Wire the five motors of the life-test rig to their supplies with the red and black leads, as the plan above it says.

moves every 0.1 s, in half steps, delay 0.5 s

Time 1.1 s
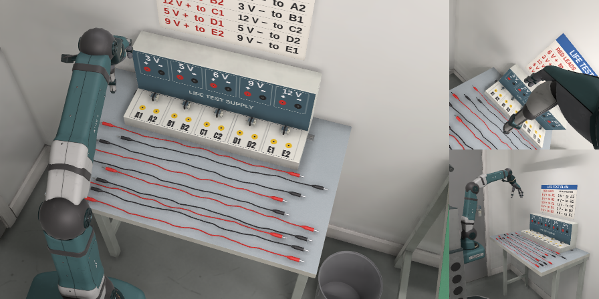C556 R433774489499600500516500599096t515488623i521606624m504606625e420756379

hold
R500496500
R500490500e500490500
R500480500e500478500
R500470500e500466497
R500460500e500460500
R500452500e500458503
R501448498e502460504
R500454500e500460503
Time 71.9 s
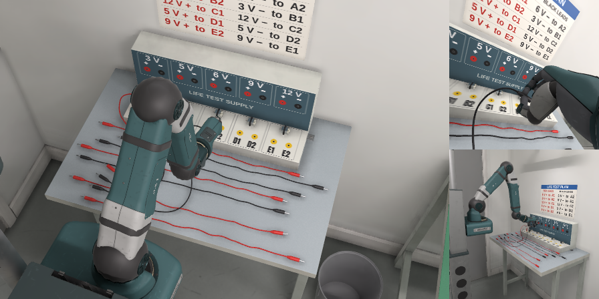C556 R485839487497585553560459569000t516537605i519556608m506545562e466720421

R416524504517490528500
R439520521519496532500
R466518535519502532500
R490516546516506532500t501508496i503488491
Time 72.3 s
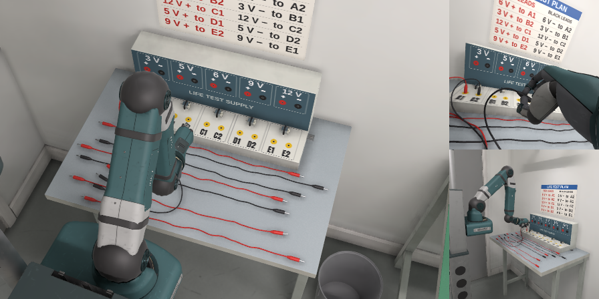C556 R462842484481577561560460569000t516538605i519556608m506545562e459725430

R507514553516508532500t501504499i502492495
R518512559516510532500
R523510563517510531500t502506498i502491494
R524508564517510531500i501492495
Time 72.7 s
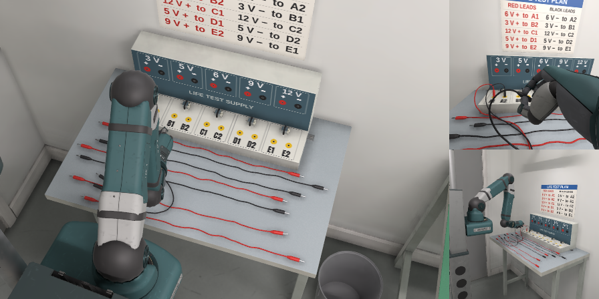C556 R446846487463562569564464568000t514538605i519556608m506545562e451737441

R524510564517508533500t502508497i501491494
R526510562517508533500t502510495i502489492
R525512559517506531500t502511494i503487491
R525512559517506531500t502513494i503486490
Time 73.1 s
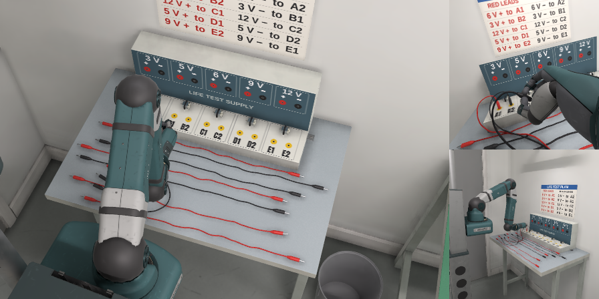C556 R447849499455543578576473559000t514537605i519556608m506545562e451747446

R525516557515504529500t503514493i503485489
R523520553513502525500
R520530540511502521500
R517536528508502516500
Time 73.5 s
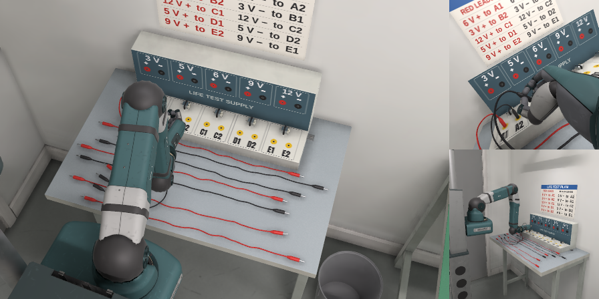C556 R452850513451520585584485552000t514537605i519556607m506545562e453757450

R510532513
R506524505
R504512501t502509496i502488492
Rt502505498i501492495
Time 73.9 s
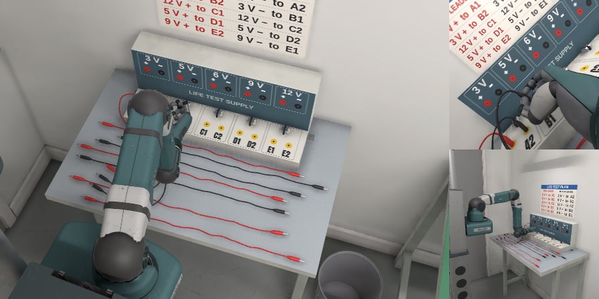C556 R456853526451500587587497549000t514537605i519556607m506545562e455768453

Ri501493495
Rt502505498
hold
hold
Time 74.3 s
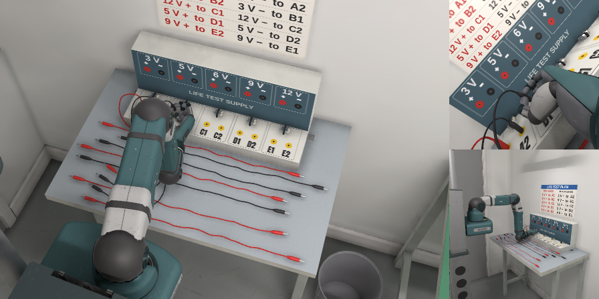C556 R457859528451495587587500549000t514537605i519556607m506545562e456777454

hold
R499502502491500508500
R499504502482500517500
R497504500477500520500t502506498i502492495
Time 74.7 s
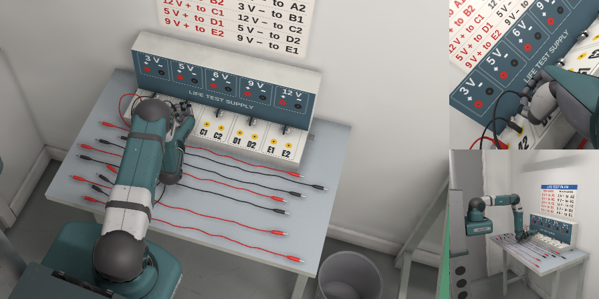C556 R458859528452496587587500549000t514537605i519556607m506545562e456777454

R498504503478500519500i501493495
R498508503487500510500t502507497i501491494
R500512500t501506498i500492495
R500510500499500502500t501505498i501493495
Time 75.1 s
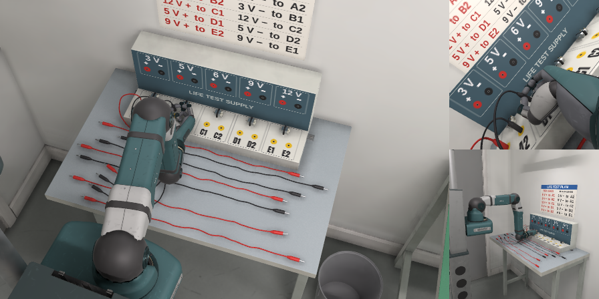C556 R458860529451497587587506549000t514537605i519556607m506545562e456776454

R501506498
R502506497494500495500
R504504495486500492500
R501502496489500494500
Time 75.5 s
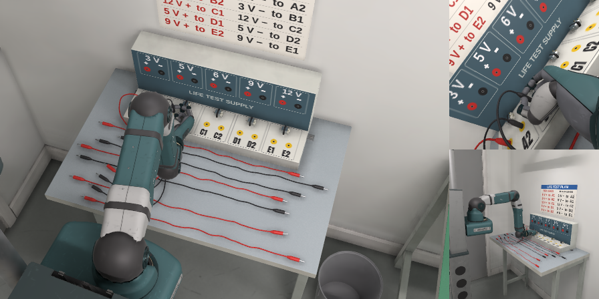C556 R457862529452502587586521547000t514536605i519556607m506545562e455771453

hold
R500502500
Rt502507497i502491494
Rt502509496i502489493
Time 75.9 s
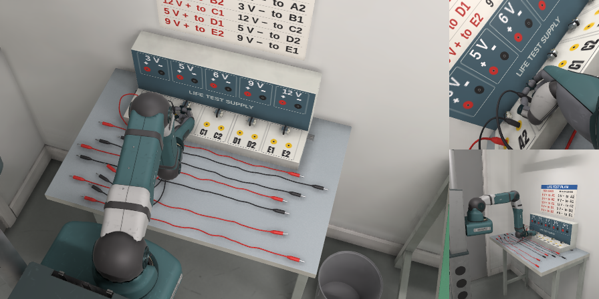C556 R457863529452506587586521546000t514536605i519556607m506545562e455771453

Rt503511496i503488492
Rt502509496i501490493
Rt501506498i499494496
Rt502507497i502491493
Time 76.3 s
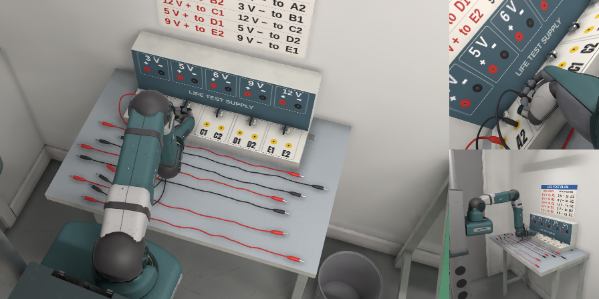C556 R457863528451510587586521546000t514536605i519556607m506545562e455768453

R500502497500500497500t503509496i503489492
R501506498499498484500t503512494i503487490
R501510498498496473500t503514494i503485489
R501512498499494469500t503515492i504484487
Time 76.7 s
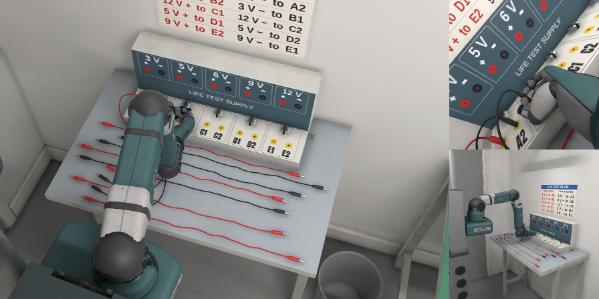C556 R458863528452510587586521546000t514537605i519556608m506545562e455769453

R503510500500496470500t502512494i502488491
R503506500499498482500t500504498i500496498
R500498500t498499499i499502500
R502484501t498497499i499504500
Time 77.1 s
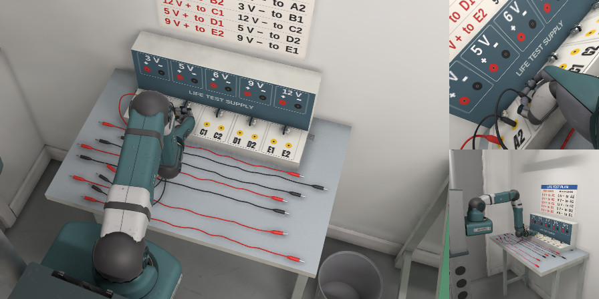C556 R458864528451514586587515547000t514536605i519556608m506545562e455769453

R502474504t499496501i499505500
R500480503
R499492502t503499501i500496500m500498512
Rt503500500i500495500
